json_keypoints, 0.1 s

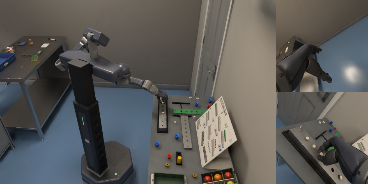R 348 -402 906, 6 -10 -99, 74 -67 11, 6, tips 15 36 124, 24 54 125, 6 58 126, -10 43 56, -22 42 51. L 426 451 1071, 0 -1 -100, -82 -57 0, 96, tips 15 12 123, 21 -106 124, 4 -106 125, -13 -107 122, -28 -104 102. Base. Camera -975 -1102 2023, 67 48 -56, 57 -82 -2
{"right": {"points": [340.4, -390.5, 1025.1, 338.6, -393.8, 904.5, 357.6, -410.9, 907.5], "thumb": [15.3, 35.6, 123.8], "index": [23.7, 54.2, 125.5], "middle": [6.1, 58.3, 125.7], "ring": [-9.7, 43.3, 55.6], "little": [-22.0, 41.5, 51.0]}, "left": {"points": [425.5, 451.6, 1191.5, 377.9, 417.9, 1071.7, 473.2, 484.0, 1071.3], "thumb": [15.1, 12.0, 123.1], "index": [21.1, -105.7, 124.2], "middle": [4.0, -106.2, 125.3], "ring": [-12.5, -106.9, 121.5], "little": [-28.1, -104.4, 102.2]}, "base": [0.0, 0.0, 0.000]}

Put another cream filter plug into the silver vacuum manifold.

{"right": {"points": [340.2, -390.5, 1024.5, 336.8, -392.4, 903.6, 359.0, -412.5, 907.1], "thumb": [15.3, 32.6, 123.8], "index": [23.7, 57.2, 125.5], "middle": [6.1, 61.3, 125.7], "ring": [-9.8, 42.7, 55.7], "little": [-21.7, 41.5, 50.9]}, "left": {"points": [425.6, 451.3, 1191.5, 378.0, 417.6, 1071.7, 473.3, 483.7, 1071.4]}, "base": [0.0, 0.1, 0.000]}
